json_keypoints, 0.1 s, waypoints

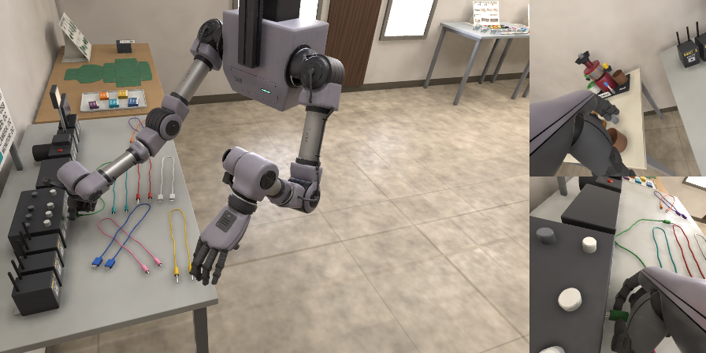R 607 -311 31, 40 2 -92, -69 -65 -31, 3, tips 11 33 107, 22 56 110, 5 45 63, -12 43 56, -28 40 51. L 521 321 262, 0 0 -100, -100 0 0, 96, tips 15 12 123, 26 -106 124, 5 -106 125, -16 -106 122, -40 -102 103. Base. Camera 900 760 897, -63 -53 -57, -67 74 6
{"right": {"points": [559.9, -312.9, 141.7, 615.2, -303.4, 35.0, 599.5, -318.1, 27.9], "thumb": [10.9, 33.2, 107.3], "index": [21.7, 56.1, 109.9], "middle": [5.0, 45.4, 62.8], "ring": [-11.8, 42.9, 56.0], "little": [-27.7, 40.1, 51.3]}, "left": {"points": [521.1, 321.5, 381.8, 463.1, 321.4, 261.9, 579.1, 321.5, 261.8], "thumb": [15.1, 12.0, 123.1], "index": [25.9, -105.5, 124.4], "middle": [5.0, -106.3, 125.3], "ring": [-16.1, -106.3, 121.7], "little": [-39.7, -102.1, 103.1]}, "base": [0.0, 0.0, 0.000]}

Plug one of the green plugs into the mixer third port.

{"right": {"points": [555.1, -310.7, 141.6, 610.3, -300.5, 35.0, 594.9, -314.9, 28.0], "thumb": [11.5, 33.9, 106.8], "index": [21.6, 55.9, 109.4], "middle": [5.0, 45.4, 63.4], "ring": [-11.5, 42.1, 57.3], "little": [-27.5, 40.2, 51.6]}, "left": {"points": [521.7, 321.6, 382.5, 463.7, 321.6, 262.5, 579.7, 321.7, 262.5], "thumb": [15.0, 12.0, 123.1], "index": [25.9, -105.4, 124.4], "middle": [5.0, -106.2, 125.3], "little": [-39.7, -102.0, 103.2]}, "base": [-0.3, 0.0, 0.000]}
